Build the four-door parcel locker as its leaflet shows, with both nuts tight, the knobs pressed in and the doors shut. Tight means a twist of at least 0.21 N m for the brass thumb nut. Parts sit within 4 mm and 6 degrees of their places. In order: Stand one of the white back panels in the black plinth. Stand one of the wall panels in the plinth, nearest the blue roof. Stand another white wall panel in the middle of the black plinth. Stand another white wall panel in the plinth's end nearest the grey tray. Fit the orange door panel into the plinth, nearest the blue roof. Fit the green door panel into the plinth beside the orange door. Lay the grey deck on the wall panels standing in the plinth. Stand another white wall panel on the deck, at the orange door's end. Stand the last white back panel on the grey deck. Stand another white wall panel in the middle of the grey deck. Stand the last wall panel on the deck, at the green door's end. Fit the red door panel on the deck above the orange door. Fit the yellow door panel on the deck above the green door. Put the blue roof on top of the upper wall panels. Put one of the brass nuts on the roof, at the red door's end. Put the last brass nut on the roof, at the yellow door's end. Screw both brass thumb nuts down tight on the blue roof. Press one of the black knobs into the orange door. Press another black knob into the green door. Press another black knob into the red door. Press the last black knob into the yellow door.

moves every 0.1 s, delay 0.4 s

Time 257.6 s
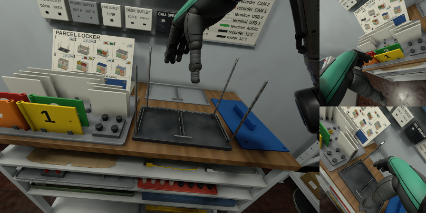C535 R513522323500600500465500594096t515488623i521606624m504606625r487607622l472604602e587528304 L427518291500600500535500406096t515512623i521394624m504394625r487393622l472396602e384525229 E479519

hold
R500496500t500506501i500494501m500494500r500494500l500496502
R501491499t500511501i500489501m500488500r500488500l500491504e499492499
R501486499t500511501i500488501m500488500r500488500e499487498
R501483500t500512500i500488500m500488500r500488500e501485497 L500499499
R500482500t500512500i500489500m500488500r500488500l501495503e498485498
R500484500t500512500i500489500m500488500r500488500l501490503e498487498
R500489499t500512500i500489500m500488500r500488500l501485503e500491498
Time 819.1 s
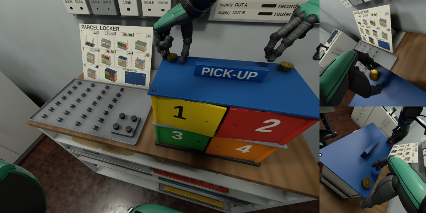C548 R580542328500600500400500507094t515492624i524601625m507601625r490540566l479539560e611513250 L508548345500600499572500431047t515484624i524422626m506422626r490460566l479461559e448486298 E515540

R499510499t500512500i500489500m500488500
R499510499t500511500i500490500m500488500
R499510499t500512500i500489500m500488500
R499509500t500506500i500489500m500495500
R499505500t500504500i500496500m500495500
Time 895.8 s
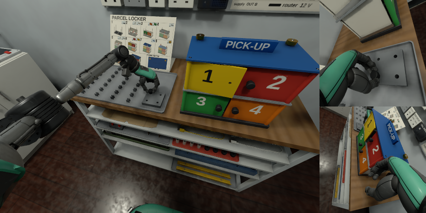C548 R622550298500600501430499572024t515527625i524567626m506567625r490541566l479539560e624528205 L484611380500600499402500483015t515468624i524438625m506437625r490460560l479460555e421564305 E515540

L501476498506504503500
L502476492509507505500r499499499l500499499
L503478486511509506500
L505483476513510507500
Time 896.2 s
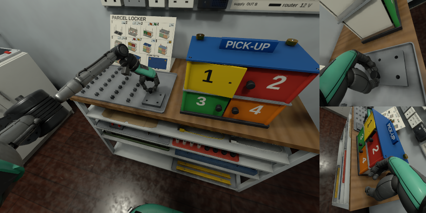C548 R622550298500600501430499572024t515527625i524567626m506567625r490541566l479539560e624528205 L484608380500600500402500483015t515468624i524438625m506437625r490459558l479460553e420562305 E515540

L507488468514511507500
L507492463514511507500
L506492462513511507500
L506492462513511507500
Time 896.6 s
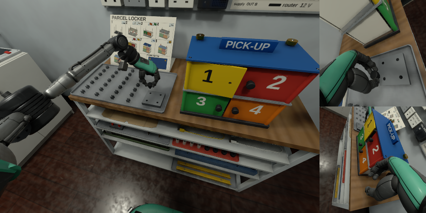C548 R622550298499600501430499572024t515527625i524567626m506567625r490541566l479539560e624528205 L484598377494599512401495491015t515468624i524438625m506437625r490458556l478459551e416559305 E515540

L507492461513511508500
L507492462513511508500
L506492463513511507500
L506491465514511507500
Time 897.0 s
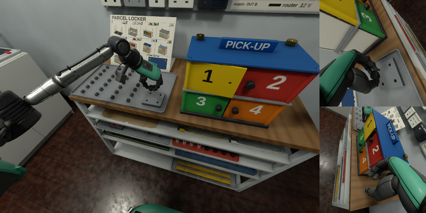C548 R622550298499600501430499572024t515527625i524567626m506567625r490541566l479539560e624528205 L487594364488594533401486504015t515468624i524438625m506437625r490458556l478458551e406559300 E515540

L508491466514511507500
L512491469513510508500
L515491472513510508500
L518491476514511507500
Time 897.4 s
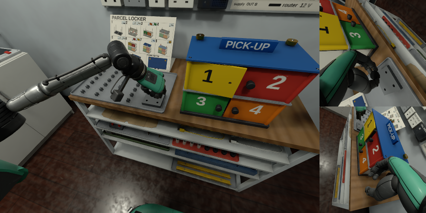C548 R622550298499600501430499572024t515527625i524567626m506567625r490541566l479539560e624528205 L489590350485584553405474515015t515468624i524438625m506437625r490458556l478458551e400557296 E515540

L521491479514511507500t501483495r500499499e516502512
L523491481514511508500
L526492483514511508500
L528492485513511507500
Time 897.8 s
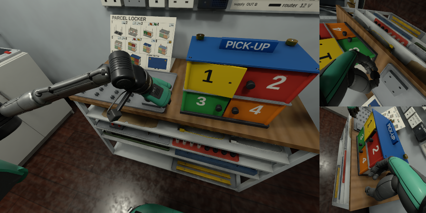C548 R622550298500600501430499572024t515527625i524567626m506567625r490541566l479539560e624528205 L493586337486570570411460523015t515468624i524438625m506437625r490458556l478458551e400557296 E515540

L530491488514511507500
L531491490514510507500
L532491491514510507500
L532490491514511507500
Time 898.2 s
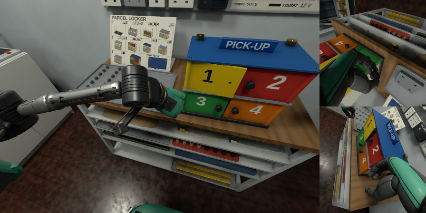C548 R622550298500600501430499572024t515527625i524567626m506567625r490541566l479539560e624528205 L503582330492553584420446526015t515468624i523438625m506438625r490457556l478458551e408558301 E515540

L532490492514511508500
L533489492514511508500
L533489491514511507500
L532490492514511507500
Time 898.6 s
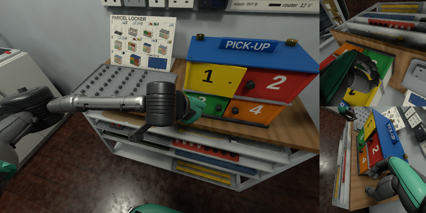C548 R622550298500600501430499572024t515527625i524567626m506567625r490541566l479539560e624528205 L516578326501535594430433525015t515468624i523438625m506438625r490457556l478458551e422560307 E515540

L530491495513511507500
L528493499512510506500
L526495503509508505500
L525497508505505503500
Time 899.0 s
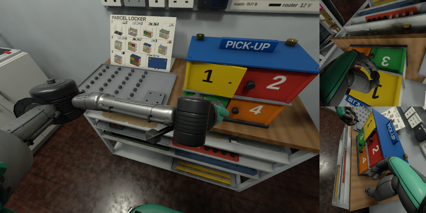C548 R622550298500600501430499572024t515527625i524567626m506567625r490541566l479539560e624528205 L529573323513516598441422521015t515468624i523438625m506438625r490457556l478458551e436558311 E515540

L524498511502502501500
L519500511
L512501509
L505500505
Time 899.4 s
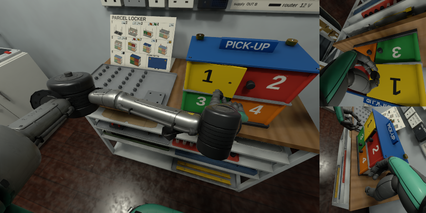C548 R622550298500600501430499572024t515527625i524567626m506567625r490541566l479539560e624528205 L542570322525502597451414514015t515468624i523438625m506438625r490457556l478458551e446554313 E515540

L501500502
hold
hold
hold
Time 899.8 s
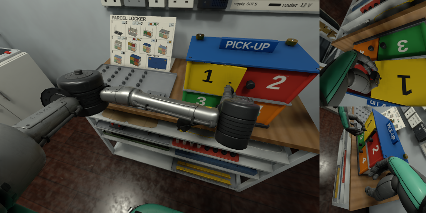C548 R622550298500600501430499572024t515527625i524567626m506567625r490541566l479539560e624528205 L550570326526500597452413513015t515468624i523438625m506438625r490457556l478458551e452554313 E515540

L499499502500503500500
L498498504499506500500
L498498505499506500500
L500498504500504500500
L501499503
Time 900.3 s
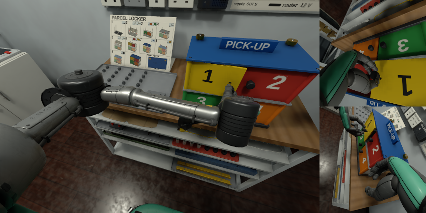C548 R622550298500600501430499572024t515527625i524567626m506567625r490541566l479539560e624528205 L550570327527500596452413513015t515468624i523438625m506438625r490457556l478458551e452554313 E515540

L501499504500501500500
L501499504
L501499504
L501500503
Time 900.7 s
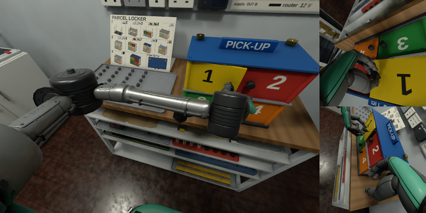C548 R622550298500600501430499572024t515527625i524567626m506567625r490541566l479539560e624528205 L550569328533501594453413517015t515468624i523438625m506438625r490457556l478458551e448553313 E515540

L501500503
L501500503
L501500504
L501499504
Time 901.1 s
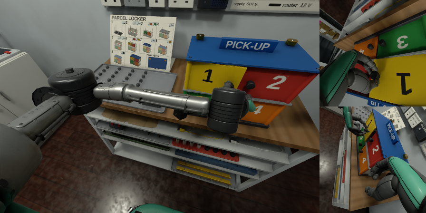C548 R622550298500600501430499572024t515527625i524567626m506567625r490541566l479539560e624528205 L551569330534501594453413518015t515468624i523438625m506438625r490457556l478458551e447553313 E515540

L501499504
L501499504
L501500503
L501500503
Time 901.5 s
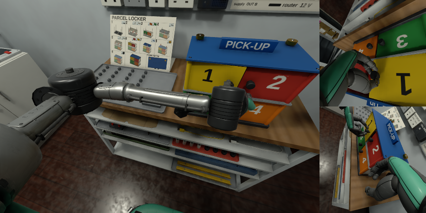C548 R622550298500600501430499572024t515527625i524567626m506567625r490541566l479539560e624528205 L551569331534501594453413518015t515468624i523438625m506438625r490457556l478458551e447553313 E515540

L501500503
L501499503
L501499503
L501499503
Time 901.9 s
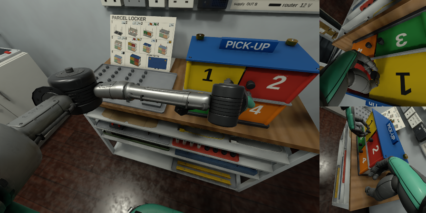C548 R622550298500600501430499572024t515527625i524567626m506567625r490541566l479539560e624528205 L552569333534501594453413518015t515468624i523438625m506438625r490457556l478458551e447552314 E515540

L501499503
L500499504
L500499504
L500500504
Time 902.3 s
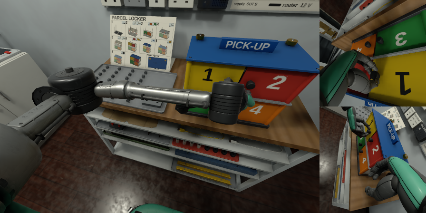C548 R622550298500600501430499572024t515527625i524567626m506567625r490541566l479539560e624528205 L552569334534501594453413518015t515468624i523438625m506438625r490457556l478458551e448552314 E515540

L501500504e500496501
L501500505
L501499505
L500500501
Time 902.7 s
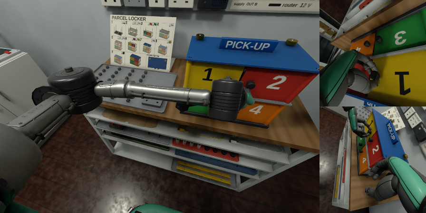C548 R622550298500600501430499572024t515527625i524567626m506567625r490541566l479539560e624528205 L553569336534501594453413518015t515468624i523438625m506438625r490457556l478458551e447552314 E515540

L499500501
L499500501
hold
hold
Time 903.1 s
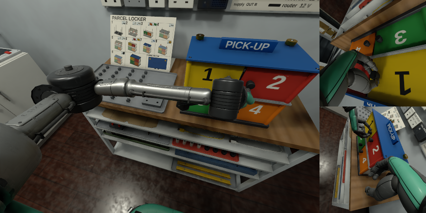C548 R622550298500600501430499572024t515527625i524567626m506567625r490541566l479539560e624528206 L553569336534501594453413518015t514468624i524438625m506437625r490457556l478458551e448551314 E515540

hold
Lt501486495i499508497m500508497
Lt501494498i500503499m500503499
Lt500501500i500499500m500499500
Lt500501500
L498500501t500502500i499498500m500499500
Lt500502500i500498500m500498500
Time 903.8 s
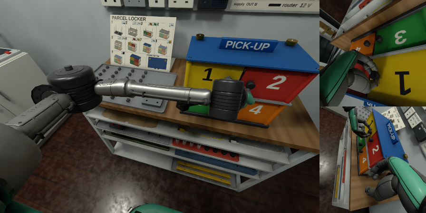C548 R622550298500600501430499572024t515527625i524567626m506567625r490541566l479539560e624528205 L553569336534501594453413518015t514468624i524438625m506437625r490457556l478458551e448551314 E515540

Lt500505500i500496500m500496500r500500501
Lt500509500i500491500m500491499r500501502l501502503
Lt501508500i500493500m500490499r500502506l501502505
Lm500495500r500501504l501502505
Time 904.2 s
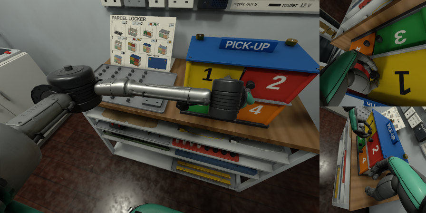C548 R622550298499600501430499572024t515527625i524567626m506567625r490541566l479539560e624528205 L553569336534501594453413518020t514470624i524435625m506434625r490457556l478458551e447551314 E515540

Lm500501501r500503504l500500502
Lr500502503l500500502
Lr500501503
Lr500500502l501501502
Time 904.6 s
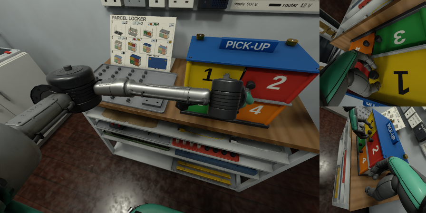C548 R622550298500600501430499572024t515527625i524567626m506567625r490541566l479539560e624528205 L553569336534501594453413518037t515478624i524427625m506425625r490459560l479460555e447551314 E515540

Lr500500502l500500502
L499499496r500500502l500500502
L498499492r500499501
L497499489r500499501
L495499488498498499500
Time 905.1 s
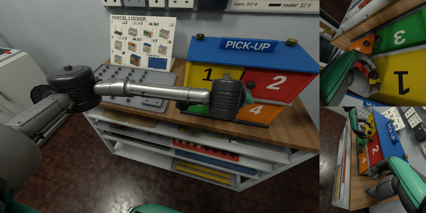C548 R622550298500600501430499572024t515527625i524567626m506567625r490541566l479539560e624528205 L553569336534501594453413518037t515479624i524427625m506427626r490461564l479461558e447551314 E515540

L493499485496497498500
L490498484494495497500
L487497483491493496500
L484497482489491495500
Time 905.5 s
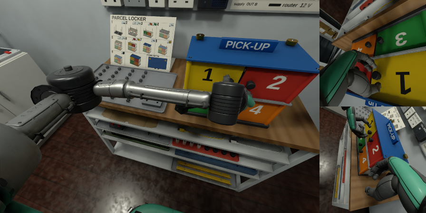C548 R622550298500600501430499572024t515527625i524567626m506567625r490541566l479539560e624528205 L552569333534501594453413518037t515479624i524427625m506427626r490460566l478461559e447551314 E515540

L481499483487490494500
L477501486487489494500
L472503494487488493500
L467505500486488493500
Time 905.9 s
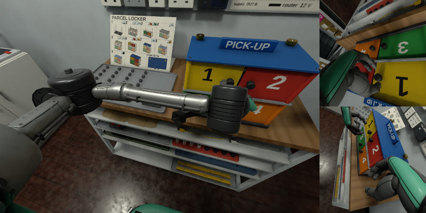C548 R622550298499600501430499572024t515527625i524567626m506567625r490541566l479539560e624528205 L547568326527510596448418523037t515479624i524427625m506427626r490460566l478461560e447553313 E515540

L465507506486489493500
L465508509486489494500
L466508510486489494500
L467508510486489494500
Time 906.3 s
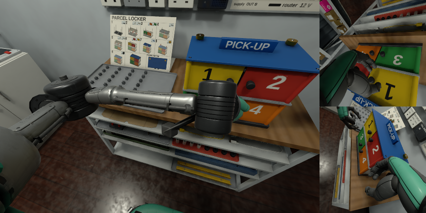C548 R622550298499600501430499572024t515527625i524567626m506567625r490541566l479539560e624528205 L536570322513526596437428528037t515479624i524427625m506427626r490460566l478461560e443557312 E515540

L467509510487489494500
L467509511487488494500
L466508511486488493500
L465507512486489493500
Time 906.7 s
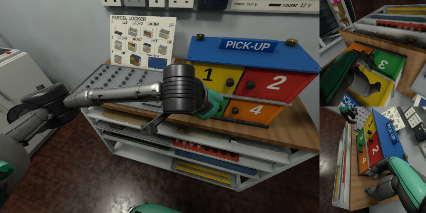C548 R622550298499600501430499572024t515527625i524567626m506567625r490541566l479539560e624528205 L522574325503544590426440531037t515479624i524427625m506427626r490460566l478461560e430560309 E515540

L467507511487490494500
L470507511488490495500
L474507509489491495500
L478506508491493496500
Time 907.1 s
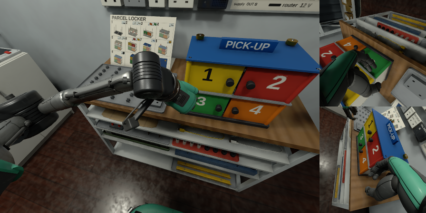C548 R622550298499600501430499572024t515527625i524567626m506567625r490541566l479539560e624528205 L508578329494561579416454529037t515479624i524427625m506427626r490460566l478461560e415562304 E515540

L483504506493494497500
L487503505495495498500
L492502503497497498500
hold
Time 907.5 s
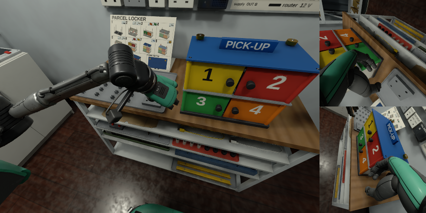C548 R622550298499600501430499572024t515527625i524567626m506567625r490541566l479539560e624528205 L496581333490574567410465524037t515479624i524427625m506427626r490460566l478461560e403560297 E515540

hold
hold
hold
hold
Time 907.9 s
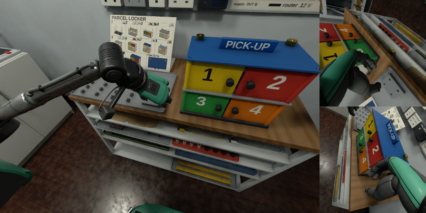C548 R622550298500600501430499572024t515527625i524567626m506567625r490541566l479539560e624528205 L491583335488578561407469521037t515479624i524427625m506427626r490460566l478461560e398558293 E515540

hold
hold
hold
hold
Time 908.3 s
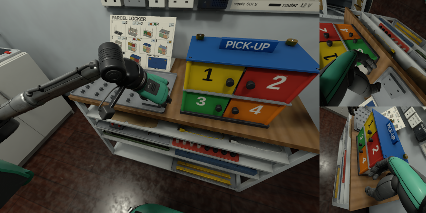C548 R622550298500600501430499572024t515527625i524567626m506567625r490541566l479539560e624528205 L491583335488578561407469521037t515479624i524427625m506427626r490460566l478461560e398558293 E515540

hold
hold
hold
hold
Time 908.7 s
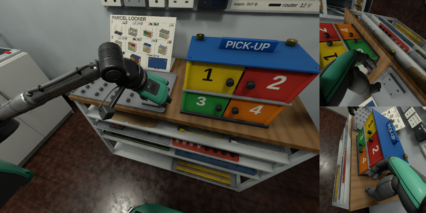C548 R622550298500600501430499572024t515527625i524567626m506567625r490541566l479539560e624528205 L491583335488578561407469521037t515479624i524427625m506427626r490460566l478461560e398558293 E515540

done
